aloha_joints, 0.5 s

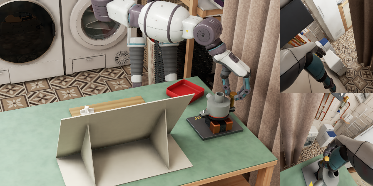R joints 93 13 -79 68 73 -55 1, 850 156 140, 1 -1 -100, 61 79 0, 17, tips 23 40 153, 33 76 154, 9 77 154. L joints 35 46 37 87 49 -95 -27, 572 776 199, 0 0 -100, -100 0 0, 119, tips 21 13 152, 30 -130 154, 6 -130 154. Torso joints 514. Camera 2231 -368 1035, -84 11 -53, 12 99 2
[0.602, 0.805, 0.643, 1.517, 0.854, -1.659, -0.473, 1.00, 0.021, 0.013, 0.152, 0.030, -0.130, 0.154, 0.006, -0.130, 0.154, 1.627, 0.220, -1.375, 1.182, 1.266, -0.955, 0.021, 0.14, 0.023, 0.040, 0.153, 0.033, 0.076, 0.154, 0.009, 0.077, 0.154, 0.514]

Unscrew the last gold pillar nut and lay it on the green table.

[0.604, 0.806, 0.642, 1.517, 0.854, -1.660, -0.472, 1.00, 0.021, 0.013, 0.152, 0.030, -0.130, 0.154, 0.006, -0.130, 0.154, 1.635, 0.064, -1.253, 0.785, 1.716, -1.228, -1.027, 0.01, 0.022, 0.061, 0.145, 0.031, 0.065, 0.151, 0.008, 0.066, 0.149, 0.514]
